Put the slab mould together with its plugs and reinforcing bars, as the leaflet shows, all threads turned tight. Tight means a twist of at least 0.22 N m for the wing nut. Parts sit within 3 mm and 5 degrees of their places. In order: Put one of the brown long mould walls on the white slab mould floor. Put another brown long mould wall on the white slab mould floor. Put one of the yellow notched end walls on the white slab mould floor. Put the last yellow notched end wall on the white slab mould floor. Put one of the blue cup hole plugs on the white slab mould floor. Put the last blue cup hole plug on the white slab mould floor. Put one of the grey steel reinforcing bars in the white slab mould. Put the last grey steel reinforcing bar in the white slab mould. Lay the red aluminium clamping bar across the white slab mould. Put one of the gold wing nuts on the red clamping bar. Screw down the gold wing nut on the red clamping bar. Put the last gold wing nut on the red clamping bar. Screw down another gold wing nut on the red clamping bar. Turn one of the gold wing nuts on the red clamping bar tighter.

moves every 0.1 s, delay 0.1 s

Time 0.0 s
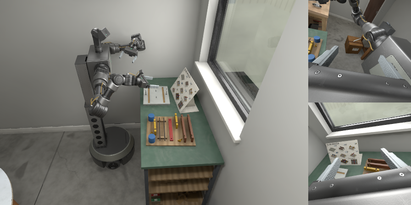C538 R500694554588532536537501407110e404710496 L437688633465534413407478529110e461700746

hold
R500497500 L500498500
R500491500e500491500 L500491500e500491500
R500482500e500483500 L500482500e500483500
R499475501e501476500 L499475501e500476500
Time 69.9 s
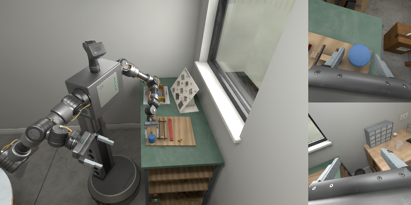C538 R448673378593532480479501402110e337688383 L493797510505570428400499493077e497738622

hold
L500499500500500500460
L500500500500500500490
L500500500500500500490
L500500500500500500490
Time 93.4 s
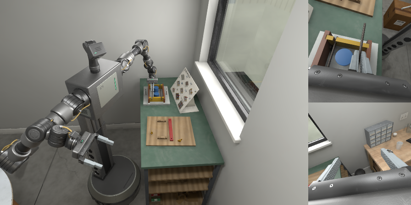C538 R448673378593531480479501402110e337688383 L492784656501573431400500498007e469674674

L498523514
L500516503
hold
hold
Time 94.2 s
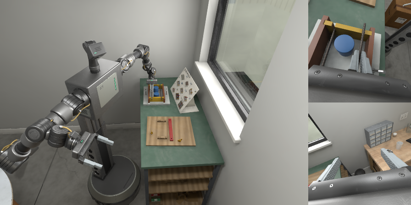C538 R448673378593531480479501402110e337688383 L492791660501573432400500498007e472682673

L498505499
L499507499
L500509500
L500510501
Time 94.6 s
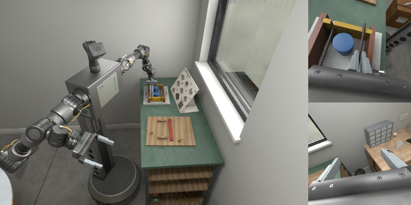C538 R448673378593532480479501402110e337688383 L491794660502573432400500497007e472685672

L500513500
L500515500
L500512500
hold
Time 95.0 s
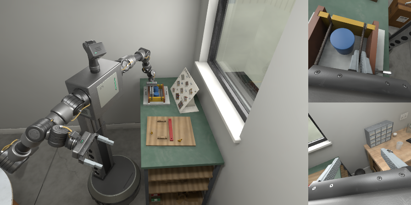C538 R448673378593532480479501402110e337688383 L491799660502573432400500497007e474692671

hold
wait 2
L500501500500500500510
L500501500500500500506
hold
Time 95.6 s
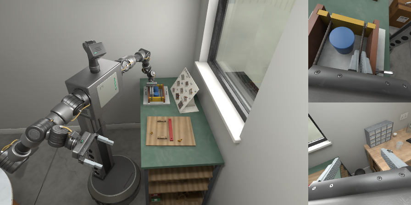C538 R448673378593531480479501402110e337688383 L491799660502573432400500497007e474693670

hold
L500493501
L500482500
L501467498
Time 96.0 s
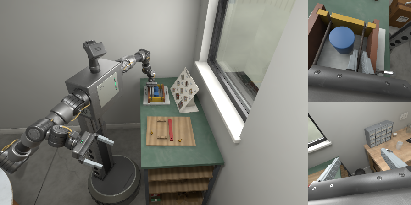C538 R448673378593532480479501402110e337688383 L491798660502573432400500497013e473689671

L502455492
L507455479500500500531
L513465461
L519480446
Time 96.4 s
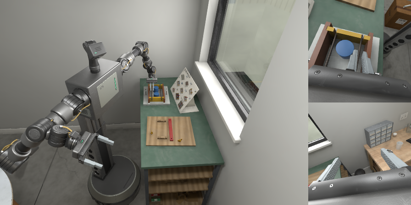C538 R448673378593531480478501402110e337688383 L493782655503573432400501497019e468669674

L522491440499501501500
L523498439
L523500439499501500500
L523500438
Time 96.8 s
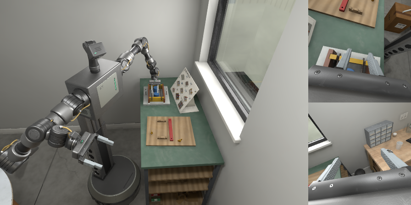C538 R448673378593532480478501402110e337688383 L502778631501573431400500498044e470668673

L522500438
L523500438
L523500438499501500500
L523500438
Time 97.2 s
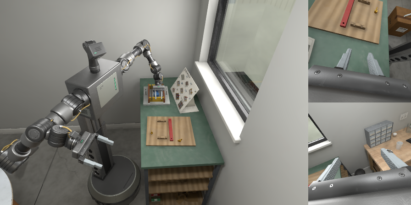C538 R448673378593531480478501402110e337688383 L510778606501573431400500498044e475677671

L523500438
L523499438
L523499438
L523499438499500499500e530536473
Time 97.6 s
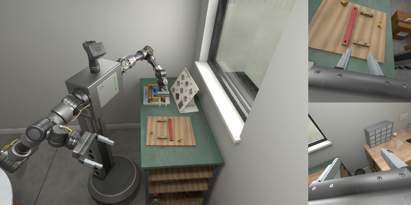C538 R448673378593532480479501402110e337688383 L519778582501572430400500499044e484692665

L523500438
L523501438499501500500
L522503438
L520511445
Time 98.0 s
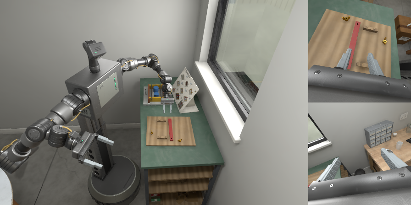C538 R448673378593532480478501402110e336688383 L528779557500571430400500500044e497706651

L516522457
L509530474
L504529489500500499500
L501522499
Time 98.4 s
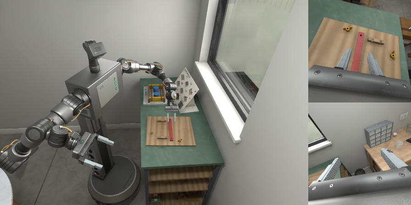C538 R448673377593532480478501402110e336688383 L534786542500571430400500500044e502714640

L500511502
hold
hold
hold
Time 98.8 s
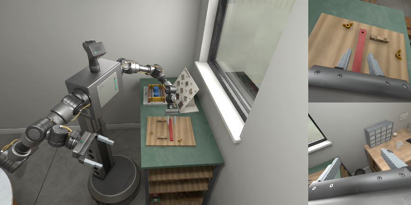C538 R448673378593531480479501402110e336688383 L534792542500571430400501500044e502717638

hold
L499508498
L499517497
L498526495500500501500
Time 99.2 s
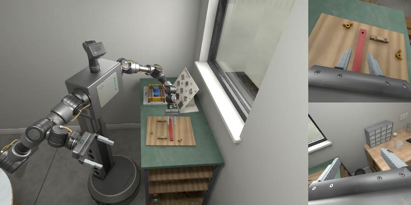C538 R448673378593531480479501402110e336688383 L534793541500571430400501500044e502719637

L499528495
L498526494
L499520496500500500500
L499512498
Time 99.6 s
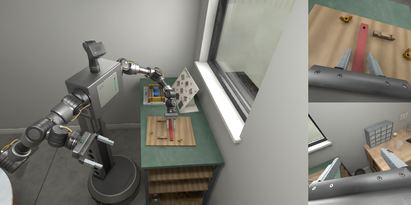C538 R448673378593532480479501402110e336688383 L533803539499571430400500501044e502723633

hold
hold
L500499500500500500460
L500499500500500500460
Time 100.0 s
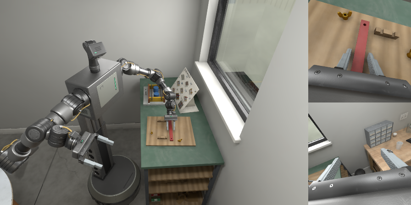C538 R448673378593531480479501402110e336688383 L533806539499571429400500500044e501725632

L500499500500500500460
hold
hold
hold
L500488500
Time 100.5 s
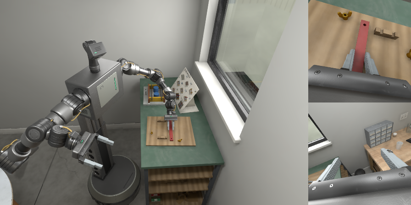C538 R448673378593532480479501402110e336688383 L533806539499571429400500500027e501725632

L500474500
L501457500
L499449505500499500500
L496449519500494500500
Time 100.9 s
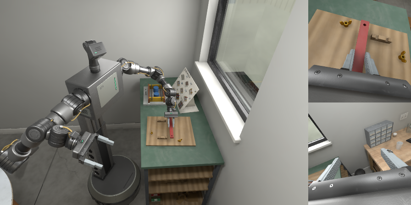C538 R448673378593532480479501402110e336688383 L533791539500571430400500500027e502718637

L492458537500487500500
L488474553499481500500
L487487562499478500500
L487497565499477500500
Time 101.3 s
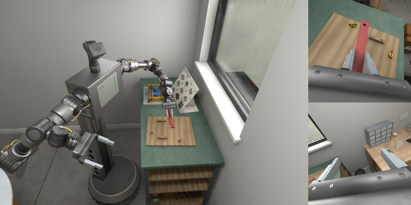C538 R448673378593531480479501402110e336688384 L530780557516571431403500477027e491705656

L487499566500477500500
L487500564500477500500
L487500565500477500500
L487500565500477500500
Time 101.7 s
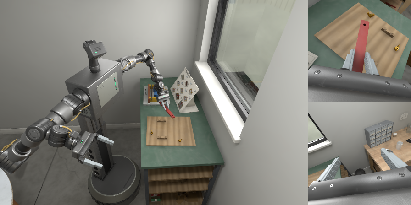C538 R448673378593531480479501402110e336688383 L525780583537571440415500447027e479689668

L487500566500476500500
L487499566500476500500
L486500567500476500500
L486500567500477499500
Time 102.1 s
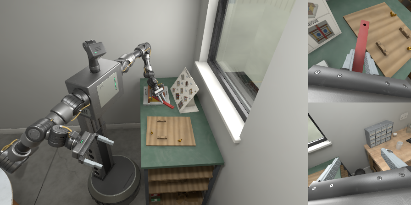C538 R448673378593531480479501402110e336688384 L520780607552571453433499425027e475678671

L486500567500477499500
L487499566500477499500e492492503
L486499566500476500500e494495502
L486500567500476500500e495496502
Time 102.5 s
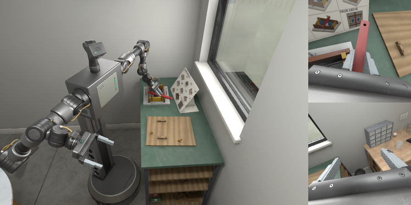C538 R448673378593532480479501402110e336688383 L514779636566571474464499407027e472671672

L484501568501476500500e498498501
L486501563501478499500
L487503555500481500500
L490507542500485500500
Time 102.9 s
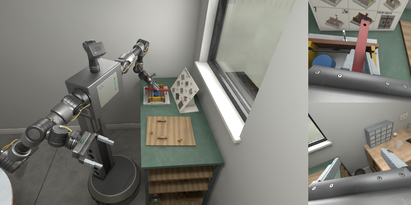C538 R448673378593531480479501402110e336688383 L509780659570571493490500400027e471671673

L493509528500490500500
L497507513
L499503504500498500500
hold
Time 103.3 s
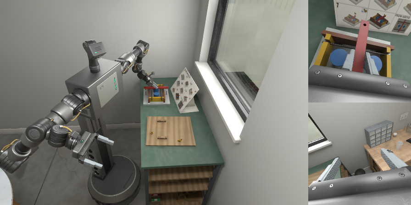C538 R448673378593532480479501402110e336688383 L506783669571571501502500400027e471674673

hold
hold
hold
L500501500
L500503500
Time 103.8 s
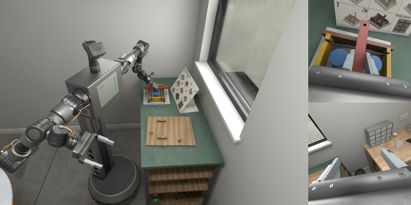C538 R448673378593532480479501402110e336688383 L506783669571571502503500400027e471674673

L500506499
L500507499
L500509499
L500510500
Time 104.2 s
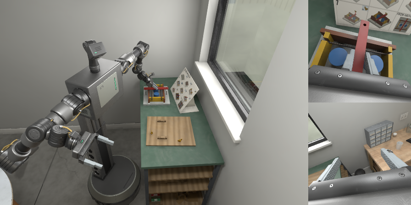C538 R448673378593532480479501402110e336688383 L506786669571571502503500400027e471677673

L500513500
L499515500
L499511499
L499505500
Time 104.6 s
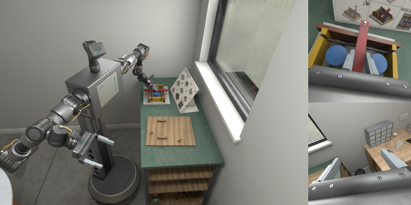C538 R448673378593532480479501402110e336688383 L506791669571571502503500400027e471682673

hold
hold
hold
L500501500500500501510
L500501500500500501507
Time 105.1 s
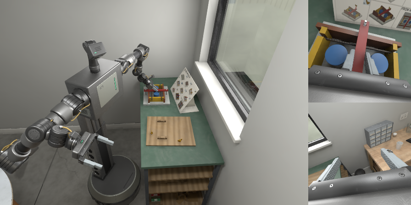C538 R448673378593531480479501402110e336688383 L506791669571571502503500400027e471683673

hold
hold
L500494500
L500482500
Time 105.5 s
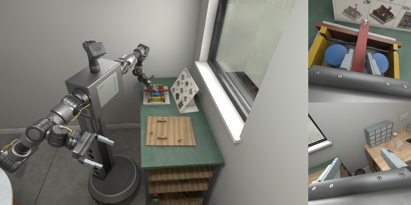C538 R448673378593532480479501402110e336688383 L506791669570571502503500400034e471682673

L503472492500503500506
L509467478500508501500
L516473460501514502500
L522484446501519503500
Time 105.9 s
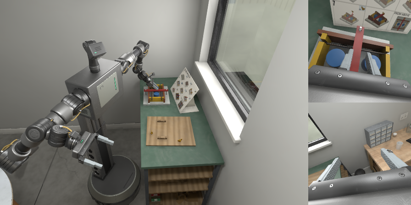C538 R448673378593531480479501402110e336688383 L508782666570572499499500400039e471673673

L524495437500523503500
L522500435500524503500
L518501434501525504500
L513501433501525504500
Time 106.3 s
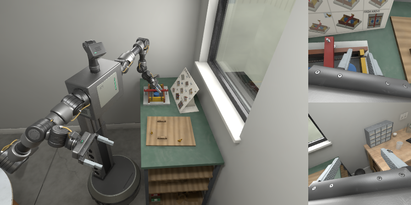C538 R448673378593532480478501402110e336688383 L517779639563575478467501406040e472667672

L510500432501525504500
L506500432502525503500
L502500433502524503500
L497501433502524503500
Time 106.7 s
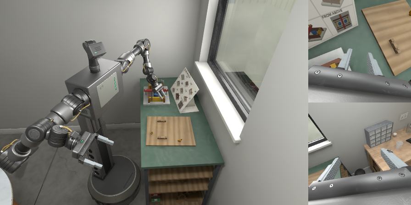C538 R448673378593532480478501402110e336688383 L520779612549578461437501422040e474672671

L493501433502525503500
L489501434503525503500
L485501435503524503500
L482500435503524502500
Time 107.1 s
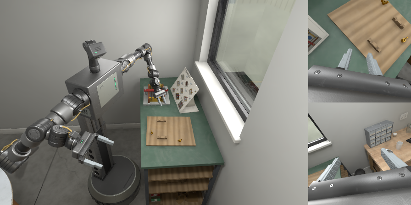C538 R448673378593532480479501402110e336688383 L517779586531581450415500447040e479688668

L479501436504524502500
L476501438504523501500e532548465
L473501440504522501500e535545457
L471501441503522501500e536541450
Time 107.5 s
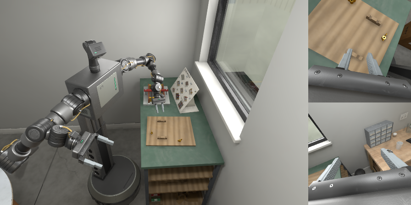C538 R448673378593532480478501402110e336688383 L509779561513584447403501477040e491707655

L468503441503522501500
L468506444504521501500
L472516453503517501500
L481531468502511500500
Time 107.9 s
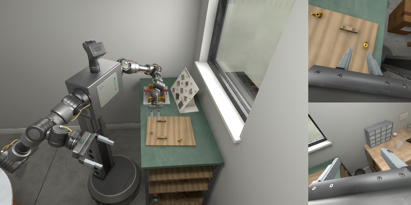C538 R448673378593532480478501402110e336688383 L496781538497586449400500506040e503722632

L490538485501506500500
L495534497
L499523502
hold
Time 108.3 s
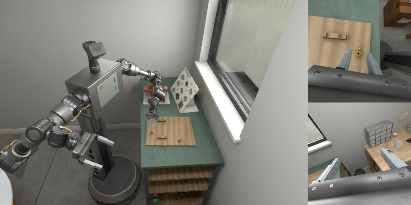C538 R448673378593532480479501402110e337688383 L493793531493587451401500514040e501730627

hold
hold
hold
L500510498
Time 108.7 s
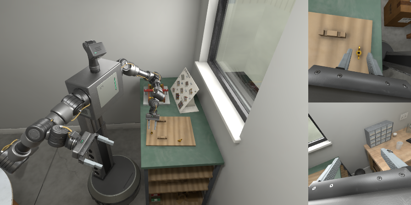C538 R448673378593532480479501402110e336688383 L493796532493587451401500514040e500731628

L499521496
L499526494
L499522495
L499513497
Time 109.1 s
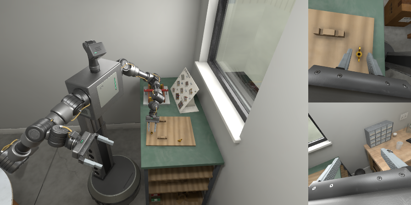C538 R448673378593532480479501402110e336688383 L492802530493587451401500514040e497735627

L499506499
hold
L500500500500500499460
hold
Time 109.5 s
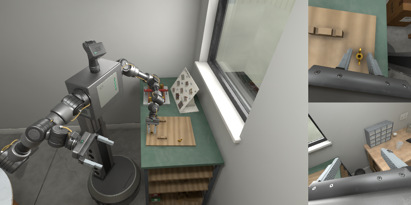C538 R448673378593532480479501402110e336688383 L492806529493587451401500514040e496737626

hold
hold
hold
hold
hold
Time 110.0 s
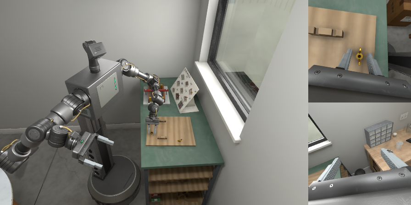C538 R448673378593532480479501402110e336688383 L492806529494587451401501514035e496737626

hold
hold
hold
L500488500
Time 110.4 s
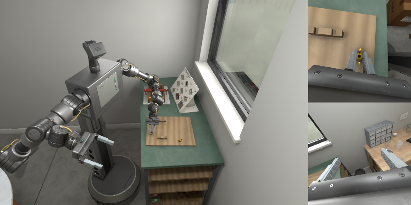C538 R448673378593532480479501402110e336688383 L492806529494587451401501514016e496737626

L500475500
L501459501
L502452504500498501500
L511452515500492501500
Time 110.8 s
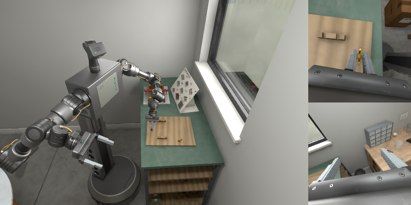C538 R448673378593531480479501402110e336688383 L492794530494587450401501514016e499733626

L522459530500485501500
L532474544500479500500
L536488552500476500500
L536497557500473500500
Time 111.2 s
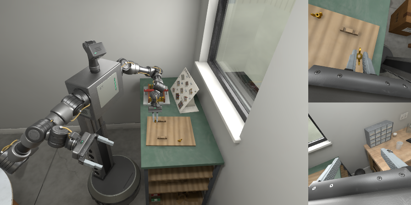C538 R448673377593531480479501402110e336688383 L502781542504587450400500492016e502720636

L533499558500472500500
L529500558500472500500
L525500557500472499500
L520500558500472499500
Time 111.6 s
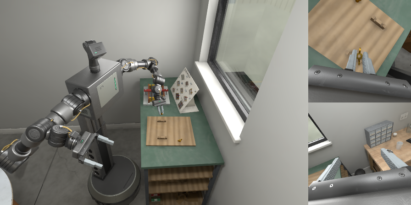C538 R448673378593531480479501402110e336688383 L514780565522587455411500455016e491708655

L517499559500471499500
L513499560500471500500
L510500559500472500500
L507500558500472500500
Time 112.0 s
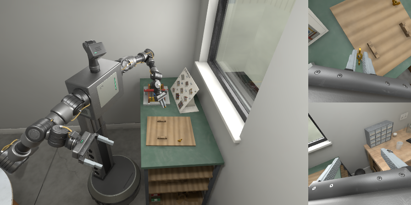C538 R448673378593531480479501402110e336688383 L521780588538587467435500424016e482693666

L505500558500472500500
L503500559500471500500
L501500560501471500500
L500500560501471500500
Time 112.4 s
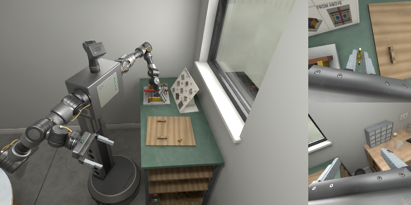C538 R448673378593531480479501402110e336688383 L523780614548587486473500404016e476676671

L500500559500472500500
L501500559500472500500e494483501
L501500559500472500500e494486501
L502500559501471500500e495489501
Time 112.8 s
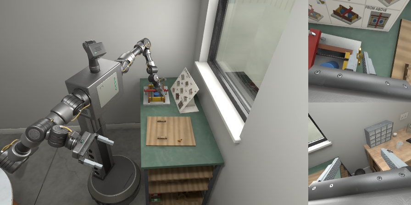C538 R448673378593532480479501402110e337688383 L523780638549587505512499401016e474668671

L502500559501472500500
L503501555500474500500
L502503548500477500500
L502506536500482500500
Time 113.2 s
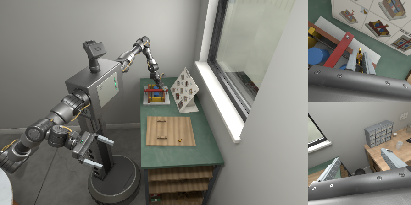C538 R448673378593531480479501402110e337688383 L525781660545587522546499411016e473665671

L501509525501487500500
L501507513
hold
L500500500500500500500
